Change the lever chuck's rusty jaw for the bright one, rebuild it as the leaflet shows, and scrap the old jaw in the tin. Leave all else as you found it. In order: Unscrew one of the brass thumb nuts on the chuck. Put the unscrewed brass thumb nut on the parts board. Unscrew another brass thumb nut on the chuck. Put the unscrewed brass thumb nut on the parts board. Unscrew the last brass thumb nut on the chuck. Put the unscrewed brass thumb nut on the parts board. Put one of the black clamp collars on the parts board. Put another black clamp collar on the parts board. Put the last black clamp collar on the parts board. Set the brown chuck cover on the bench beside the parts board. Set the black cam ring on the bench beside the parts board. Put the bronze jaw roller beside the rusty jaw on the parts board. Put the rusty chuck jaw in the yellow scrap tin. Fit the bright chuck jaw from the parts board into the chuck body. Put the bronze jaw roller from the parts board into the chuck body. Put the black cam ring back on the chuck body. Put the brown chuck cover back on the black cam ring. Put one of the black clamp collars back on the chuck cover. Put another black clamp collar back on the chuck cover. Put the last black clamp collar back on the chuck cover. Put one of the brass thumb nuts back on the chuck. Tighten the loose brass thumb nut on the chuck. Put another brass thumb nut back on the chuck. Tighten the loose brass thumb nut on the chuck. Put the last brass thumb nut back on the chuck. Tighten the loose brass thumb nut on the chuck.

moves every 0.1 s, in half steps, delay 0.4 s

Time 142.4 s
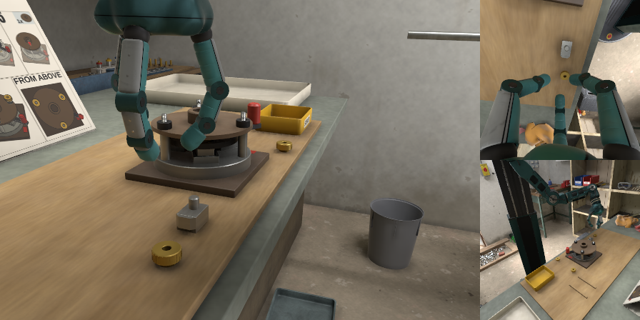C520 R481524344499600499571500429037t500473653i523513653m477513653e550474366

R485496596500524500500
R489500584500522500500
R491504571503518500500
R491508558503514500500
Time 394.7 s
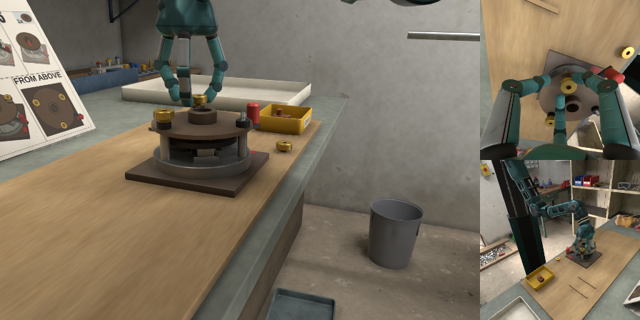C520 R480530412501600499574499433040t500473653i528516654m477513652e557482394

R494498511503606500500i490494497
R510496500503538500500i490494497
R524498488500460500500i489493496
R523498490500404500500i489494496
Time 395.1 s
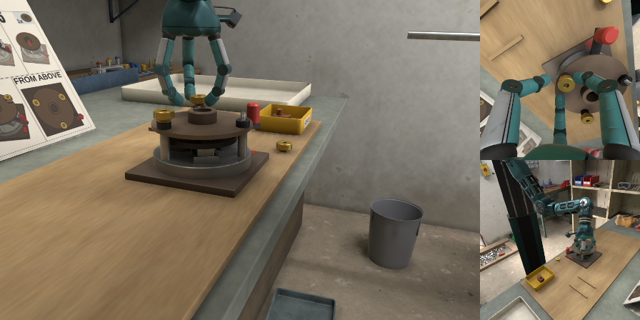C520 R481530413500600499501499400039t500473653i527516653m477513652e545475393

R513498500500382500500
R505498504500376500500
R499500504500374500500i499499500
R496502502500374500500i501500500
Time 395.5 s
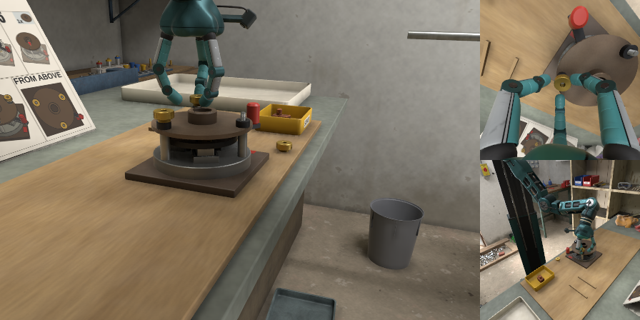C520 R483530412500600500490500400034t500473653i520511651m477513652e549478393

R494502501500382503500i502501501
R484500495500424503500i502501501
R472500491500476503500i502501501
R476500495500540500500i502501501
